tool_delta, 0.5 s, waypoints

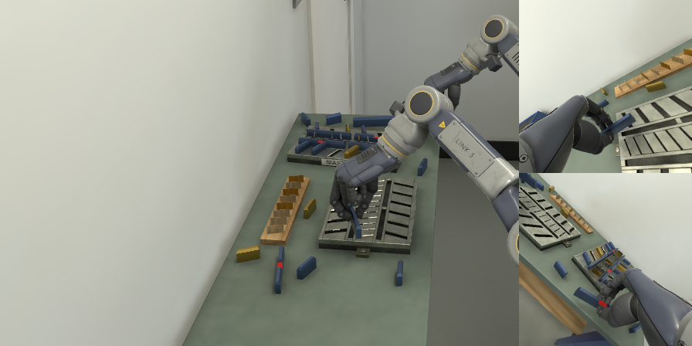R 363 685 1560, -8 100 1, -99 -8 7, 5, tips 15 35 125, 24 54 126, 6 55 125, -10 43 56, -22 41 51. L 120 679 1157, -10 99 -4, 99 10 5, 5, tips 15 -36 124, 23 -56 125, 6 -57 125, -11 -42 56, -22 -42 51. Base. Camera 759, -4 45 89, 100 8 0

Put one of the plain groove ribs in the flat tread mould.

R500500499500500500495t501513496i498493498m499495497r500500500l500500500 L557511507503500532495t501488496i500505497m500506498r500500500l500500500 B500500500
